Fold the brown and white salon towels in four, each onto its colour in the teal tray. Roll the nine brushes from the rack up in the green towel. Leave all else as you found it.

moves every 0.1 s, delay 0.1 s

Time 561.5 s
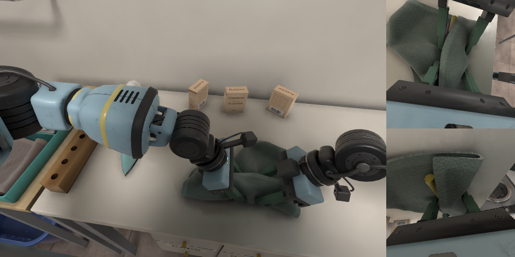C549 R541615300444582508484498401053e629539255 L530615302555583489484498401051e424553311 E509549

R500499501497500500497 L500500501497500501500
R500499501496500500507 L500500501496500501500
R501499501495500501500 L501499500495500501500
R501499501495500501500 L501499500494500501500
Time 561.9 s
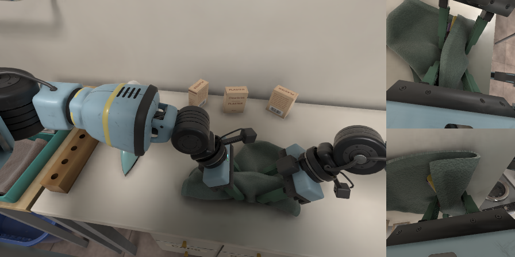C549 R541615300444582503484493402050e629539255 L530614302555582485484492402051e424554311 E509549

R500499500494500501500 L501499500494500501497
R500499501494500501500 L500499500494500501496
R500498501494500501503 L501500500494500501500
R500498500495500501500 L501500500494500501500
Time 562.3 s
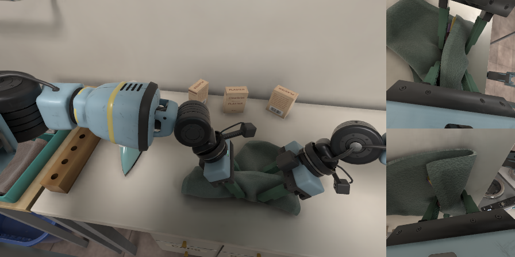C549 R541614301442581496484484403053e628541257 L530614302553582478484484403048e425555311 E509549

R500499500495500501494 L500499500494500501500
R500499501494500501500 L500499500494500501503
R500498501494500501500 L500499500494500501500
R500498501
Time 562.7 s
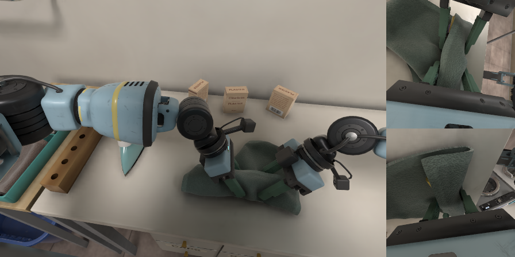C549 R541613301441580489484475404047e627542258 L530613302552580471485475404050e425557311 E509549

L500500500
hold
hold
hold
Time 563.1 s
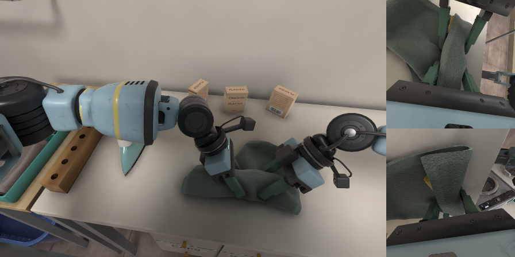C549 R541613301441580488484474405047e627542258 L530613302552580469485473405051e425558311 E509549

hold
hold
R500500500497500500500 L500500500497500500500
R500500501494500501497 L500499500494500501500
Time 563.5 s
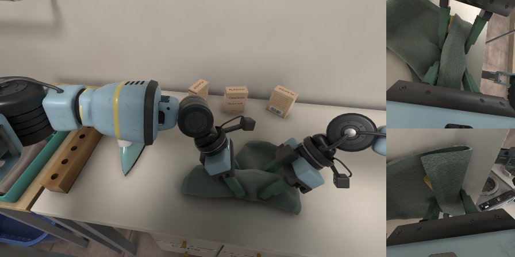C549 R541613301441580488484473405047e627542258 L530613302552580469485473405051e425558311 E509549

R500499501494500501509e495500506 L500499500493500501500
R500498500494500501500 L500499500494501501500
R500498500494500501500 L500499500494500501500
R500499501494500501497 L500499500493500501500
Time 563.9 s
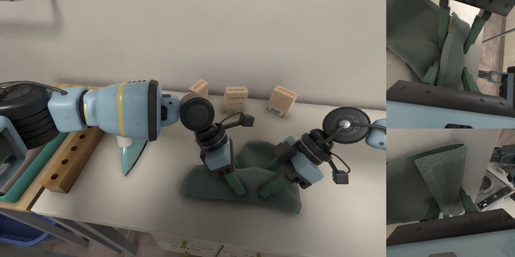C549 R541613301439577480485464408046e625542260 L530612302551577462485464408051e426560311 E509549

R500498501493500501509 L501499500493500501500
R500499501493500501500 L501499500493500501500
R500499501494500501500 L501499500494500501500
R500499501494500501500 L500499500494500501500
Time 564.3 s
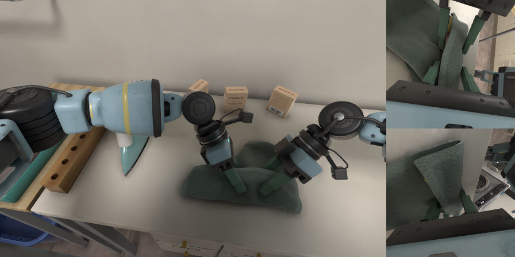C549 R541612301438574473485455412045e623544263 L530611303550574454486455412050e428562311 E509549

R500498501494500501500 L500499500493500501500
R500498501494500501500 L500499500494500501500
L500499500496500501500
hold
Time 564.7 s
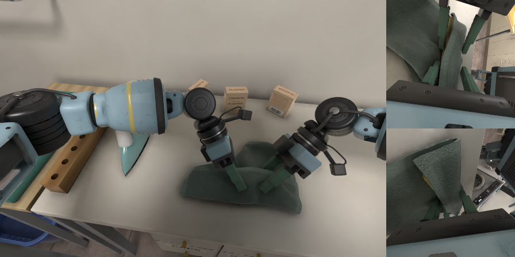C549 R541611302437570466486447416045e622545264 L530611303549570448486447416050e429564310 E509549

hold
hold
hold
hold
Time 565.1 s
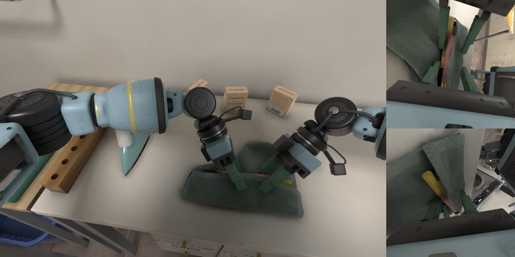C549 R541611302437570466486447416045e622545265 L530611303549570448487447416051e430564310 E509549

hold
hold
hold
hold
